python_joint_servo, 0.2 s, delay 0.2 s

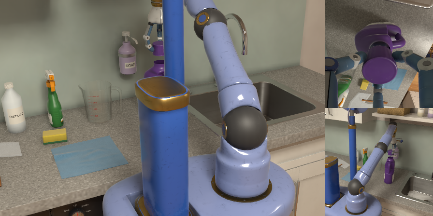R joints -73 49 51 33 -38 104 -150, 83 579 312, 0 4 -100, -34 -94 -3, 50, tips 0 -32 145, 28 17 146, -31 16 146. Torso joints 594. Camera -484 -774 719, 35 84 -41, 92 -40 -3
arm.servo_j([-1.278, 0.863, 0.889, 0.582, -0.667, 1.817, -2.625])
arm.gripper.move(0.050)
arm.move_thumb(0.000, -0.032, 0.145)
arm.move_index(0.028, 0.017, 0.146)
arm.move_middle(-0.031, 0.016, 0.146)
torso.move(0.594)

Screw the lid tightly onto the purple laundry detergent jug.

arm.servo_j([-1.283, 0.879, 0.882, 0.580, -0.670, 1.823, -2.626])
arm.gripper.move(0.035)
arm.move_thumb(0.000, -0.008, 0.135)
arm.move_index(-0.008, 0.000, 0.127)
arm.move_middle(0.006, -0.003, 0.125)
